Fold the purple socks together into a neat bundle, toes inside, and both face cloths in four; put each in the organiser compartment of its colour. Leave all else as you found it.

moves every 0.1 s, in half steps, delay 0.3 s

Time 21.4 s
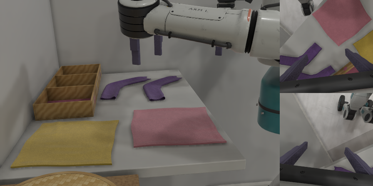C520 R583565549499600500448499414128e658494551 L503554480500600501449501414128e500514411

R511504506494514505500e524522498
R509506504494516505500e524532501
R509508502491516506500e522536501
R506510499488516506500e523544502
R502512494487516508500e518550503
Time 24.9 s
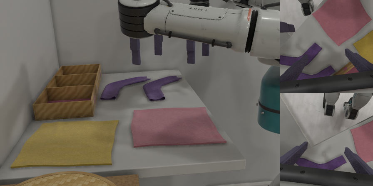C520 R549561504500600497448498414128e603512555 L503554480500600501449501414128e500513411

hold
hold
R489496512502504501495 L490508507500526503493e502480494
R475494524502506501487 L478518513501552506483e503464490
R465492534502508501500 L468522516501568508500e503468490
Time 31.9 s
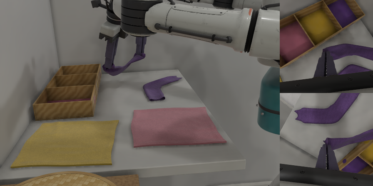C520 R497565553486599508419493442004e579512538 L470565506476593528535481592003e501513413

R566524505496494492500 L580520490485494486500
R561534496496494492500 L575530486485494486500
R554540488496494492500 L568538483487496488500
R546546485496494492500 L559544482487494488500
R539546484498494493500 L550550483490494487500e501518508
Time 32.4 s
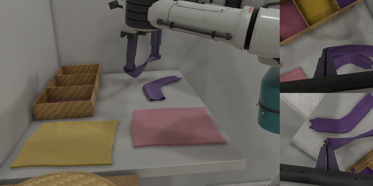C520 R512568556490599505421495438004e592514549 L488567505484597518529487595003e503511416

R534544485496496495500 L542552484488496489500e502520507
R530542487496496495500 L535548484490496490500e503518510
R527542490498496496535 L531544488490496493535e504522511
R522538491498496496500 L527540490490496493500e506520512
R519534492498496496500 L524538491492496494500e504522508
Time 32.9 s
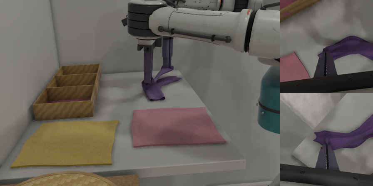C520 R526581552497600501425498434004e602520555 L505581500495600505523496597003e504517419

R511522496 L512524494495498496500e502514501
R504506498
hold
hold
hold
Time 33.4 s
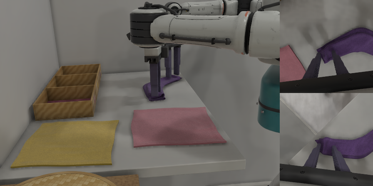C520 R530589550499600500427500432039e605523556 L511590497500600498520502598038e505522422

hold
R500478500 L500472500
R502456501499500502516 L502444494
R508452506495500506500 L511436468
R513464512491500508500 L519438442
R510480510492500507500 L525442414e467468423
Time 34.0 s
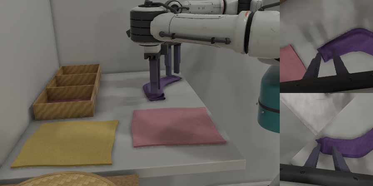C520 R530587550499600500427500432039e605523556 L511587498500600499521501598038e505520422

R503494502 L529446392e467470408
Re500494500 L533458380e470480400
L537470378e477484400
L537486378
L536500382
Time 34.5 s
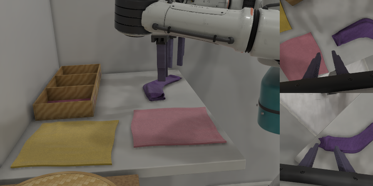C520 R532579552494600495427492432055e611521558 L517569476499600500521500598038e498512405

L530510403
L521514431
L512510464
L505504486
hold
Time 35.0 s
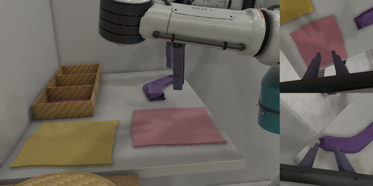C520 R532579551494600495427492432055e611520558 L526567446499600500521500598038e494511379

hold
R502522501
R502544504
R502550504
R500548503
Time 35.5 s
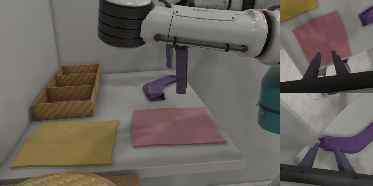C520 R532580552494600495427492432055e611520558 L527568443500600499521501598038e494512375

R502540501
R502530501500500500481
R498516499
R500508497500500500490
R498508496500500500490
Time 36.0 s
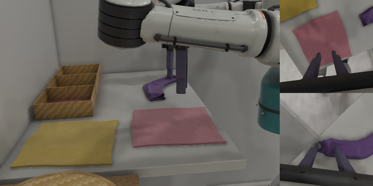C520 R533592552494600495427493432055e612525558 L527568443500600498521502598038e494512376

R498508499501500498490
R498508496498500499490
R498508496498500499490
R501508498501500498490 L499500502
R500508497501500498490
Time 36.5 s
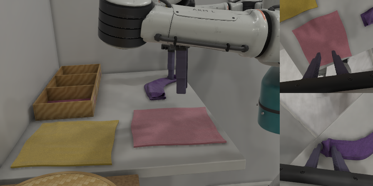C520 R532593552494600496427493432030e611526558 L527568443500600499521501598038e494512376

R501508498501500498492
R503508500498500499492
hold
hold
R501478496502492497500
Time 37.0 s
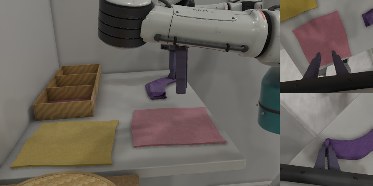C520 R531593551494600496427492432007e610526558 L527568443500600499521501598038e494512376

R496448485506486495500
R481426468506480495500
R471422456506476495500
R469438454504480495500
R474460461504484495500
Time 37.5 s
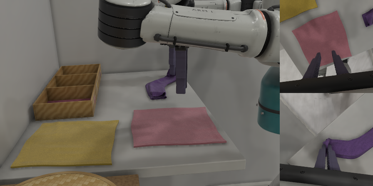C520 R531585549496600497432495427007e609524558 L527568443500600498521502598038e494512376

R484480478
hold
R500500500
hold
hold
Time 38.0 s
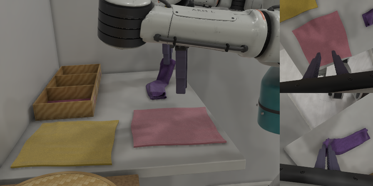C520 R524573539500600500443500418007e597517552 L527568443500600498521502598038e494512376

R497502498500498500500
R481514488500492500500
R467526478500484500500
R466540472500480500500
R472546474500478500533
R480546477500480500500
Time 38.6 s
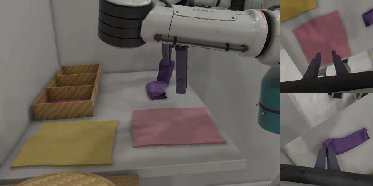C520 R523574538500600500445500417007e596517552 L527568443500600498521502598038e494512376

R486538482500484500500
R493522490500492503500
hold
hold
hold
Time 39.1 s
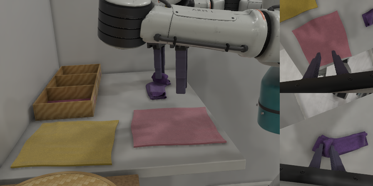C520 R516586532500600500461500408034e588522547 L527568443500600498521502598038e494512376

hold
hold
R499476494
R498452489500504500504e492468494
R496454482500520500500
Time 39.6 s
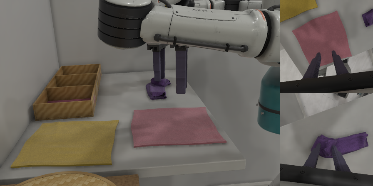C520 R516586531499600500462500408040e589523548 L527568443500600498521502598038e494512376

R495472476501542498500
R496486472501562498500
R497494470502576501500
R498500469502582501500
R497504468502582501500
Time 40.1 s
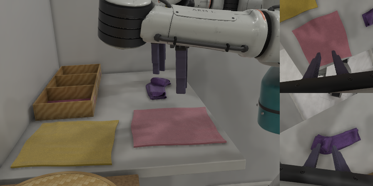C520 R515578527500600501447500415041e587517546 L527568443500600498521502598038e494512376

R495504466502582504500
R495502466502584504500
R498500466500584503505
R499502464500582503503
R499502464502582504500
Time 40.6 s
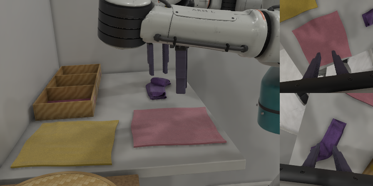C520 R514578519499600503403500476044e584517544 L527568443500600498521502598038e494512376

R496502465502582504500
R498502466501582506500
R498502466501582506503
R497500468501582506500
R495500466501580506500
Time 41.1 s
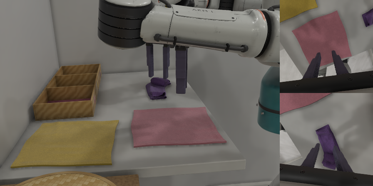C520 R513578510499600505411497545047e580516540 L527568443500600498521502598038e494512376

R496502472501570506500
R498502479500554503500
R500500490499530502500
R500500497
hold
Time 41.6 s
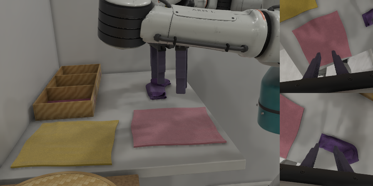C520 R512578500499600507468493595050e576515536 L527568443500600498521502598038e494512376

hold
R500522500500502500500e500500500
R500546500500506500500e499516502
R500554500500506500500e497524500
R499552502500506500500e499528502
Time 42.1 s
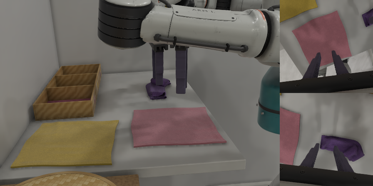C520 R512578498499600507487493599050e575515535 L527568443500600498521502598038e494512376

R500544500e500524503
R500532500502500501483
R500518503
R499508504500500500467
R501508506
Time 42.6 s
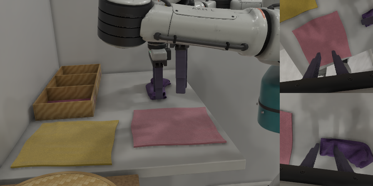C520 R512591498500600507492493599050e575521535 L527568443500600498521502598038e494512376

R500508507500500500460
R501508506500500500469
R502508504
R502510504
R501510506
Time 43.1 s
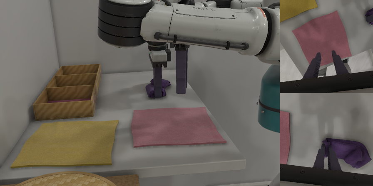C520 R512593500499600508492492599006e575521536 L527568443500600498521502598038e494512376

hold
hold
hold
R502488507498504499500
R503464512496506499500
R502442524494508501500
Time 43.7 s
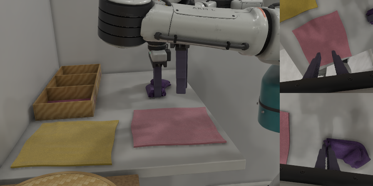C520 R512593500499600508492492599006e575521536 L527568443500600499521501598038e494512376

R504430535496510499500
R503434552494512498500
R505442564494512498500
R505456556496510499500
R504468541497506500500
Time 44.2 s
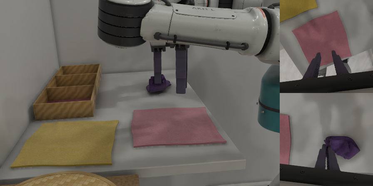C520 R512580507499600504499496600006e579516539 L527568443500600499521501598038e494512376

R502484521
R500496507500502500500
hold
hold
R502508531500506500500
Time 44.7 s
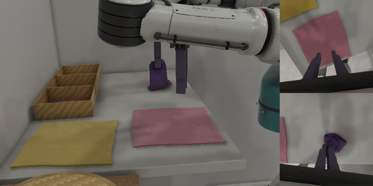C520 R513571518500600500505500600006e584512543 L527568443500600498521501598038e494512376

R503516560500510500500
R505528571497514500500
R504538568500514500535
R505544554500512500500
R504540538502510501500
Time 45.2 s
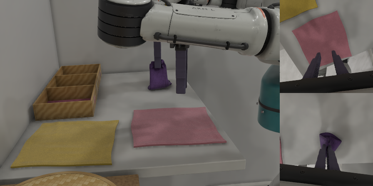C520 R514573526500600500511500599006e586513545 L527568443500600498521502598038e494512376

R503526520
hold
R500500500
hold
hold
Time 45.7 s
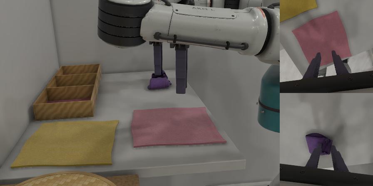C520 R515582537500600500519500598034e589518548 L527568443500600498521502598038e494512376

hold
R502476501 L509508512501484498500
R506452502500498500500 L518516523504468498500
R526446489497482500500 L528522529504454498500
R550454473497462500503 L533524532502444497500
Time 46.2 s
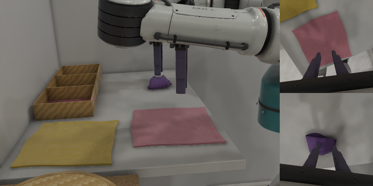C520 R515582537500600501519499598041e589518548 L527568444500600499519501598038e494512376

R574466455498444503500 L535526536502440497500
R588480439498432503497 L536526539502440497503e504500545
R595498436496428502500e568502529 L536526542504440495500e506498545
R595512436496428502493 L533524542504438495500
R591526438496426505500 L532524541502440494500
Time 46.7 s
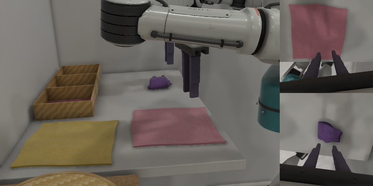C520 R528570530498600499486501599041e598514553 L535575453502600502470499595038e494513385

R585536443496426505500 L531524538502444494496
R568534456496438502500 L527520530502452494500
R551528468497456500500 L519512522501466496500
R528516483497478500500 L509506512501482498506
R509506494
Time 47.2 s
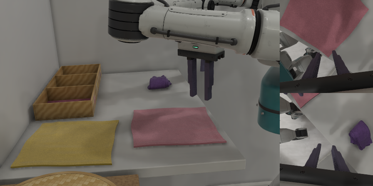C520 R552575514494600495426499567037e616517559 L543582464505600506424500565041e495514397

L500500500
hold
L500500500
hold
hold
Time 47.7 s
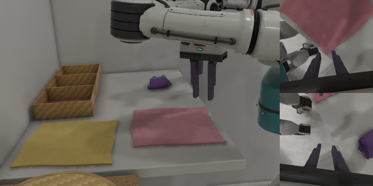C520 R557578511495600493417499556037e621520560 L545583466506600507417501555037e496515401

B500500503
B499500512
B497500525
R498500499 B495500538
L500500497 B494500549
R498500499 B494500559
B493499566
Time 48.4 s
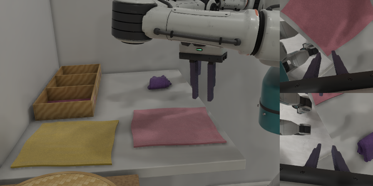C520 R554578508495600493415500553037e616520560 L544583463505600507415501552037e498515396

B492499570
B491499573
B492500573
B492500570
B493500565
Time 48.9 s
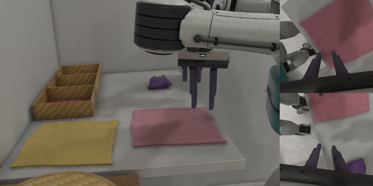C520 R540578491497600492405500532037e588520556 L540583444503600508405501531037e511515369

B494499558
R500500500 B495499549
B495500539
B497500526
R502500501 B499500513
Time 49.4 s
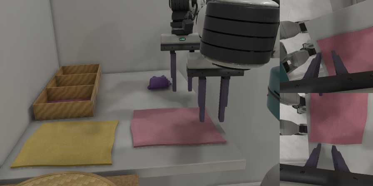C520 R530578470499600492400500508037e559520543 L542583425501600509400501508037e533515342

L498500503
hold
hold
hold
R519512504 L500512500
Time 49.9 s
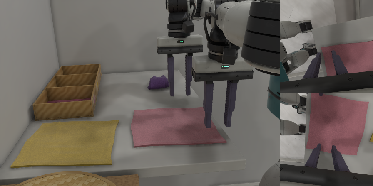C520 R527578460500600491400500497037e550520537 L543583417500600509400501497037e542515335

R541526508 L501522498500498500500
R552534511500498500500 L501528498
R556536512 L500528497500498500500
R553538510500498500500 L500526497
R544536505 L501522498
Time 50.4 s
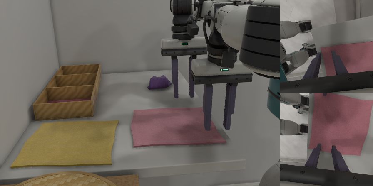C520 R532581461500600491400500498037e552521539 L544586417501600509400501496037e541516336

R526534505 L500518500
R509528504501500498487 L500516500500500500487
R500516503 L499510502
R497506500500500500490 L497506500500500500490
R494504501 L496506499
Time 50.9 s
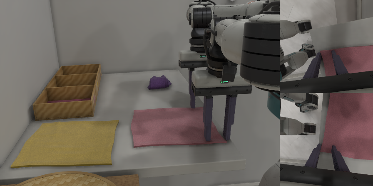C520 R544591464500600491400499496037e557526544 L544592416500600509400501495037e541520335

R494504501498500499490 L496506499501500498490
R494504501498500499490 L496506499501500498490
R494506501501500498490 L493506500500500500490
R493506500501500498490 L496506499500500500491
R497504500501500498493 L496506499500500500492
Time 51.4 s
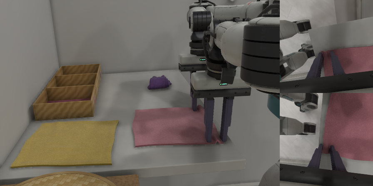C520 R544592464500600492400499496026e557526544 L543593416500600509400500496027e541520335

R497504500500500500492 L496506499498500499492
R497506500498500499492 L496506499498500499493
R497504500498500499492
R497504500500500500493
R500506500501500498495 L501506498
